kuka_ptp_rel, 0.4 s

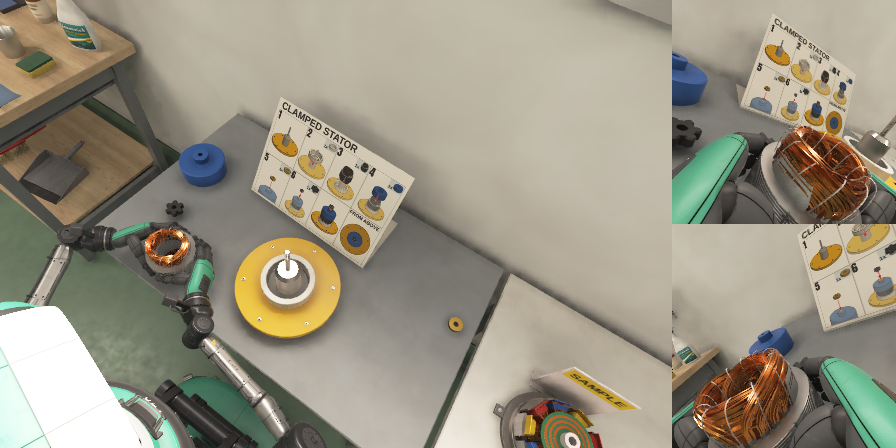R joints 36 9 -77 102 -24 -37 130, 371 268 53, 4 94 -35, 99 -1 10, 96, tips 14 -16 121, 21 113 120, 4 110 124, -13 107 121, -28 101 104. L joints -16 22 34 108 105 -74 -5, 371 297 51, 4 -94 -35, -99 0 -11, 96, tips 14 15 122, 21 -112 120, 3 -109 124, -13 -106 121, -28 -103 103. Torso joints 264. Base. Camera 202 -225 932, 48 21 -85, 54 -84 10

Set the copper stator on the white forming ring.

R: PTP_REL {A1 -0.04, A2 -0.70, A3 0.05, A4 -0.82, A5 -0.11, A6 0.14, A7 -0.05}
R: GRIP(95.3)
R: SET_thumb({thumb_x 0.1, thumb_y 24.1, thumb_z -1.8})
R: SET_index({index_x -0.2, index_y -11.8, index_z 2.1})
R: SET_middle({middle_x 0.7, middle_y -6.6, middle_z 0.4})
R: SET_ring({ring_x 0.5, ring_y -4.0, ring_z 0.3})
L: PTP_REL {A1 -0.09, A2 -0.22, A3 -0.33, A4 0.51, A5 -0.32, A6 0.36, A7 0.28}
L: GRIP(94.8)
L: SET_thumb({thumb_x 0.9, thumb_y -16.5, thumb_z -2.4})
L: SET_index({index_x -0.7, index_y 8.1, index_z 1.2})
L: SET_middle({middle_x 0.0, middle_y 4.1, middle_z 0.5})
L: SET_ring({ring_x 0.5, ring_y 4.0, ring_z 0.6})
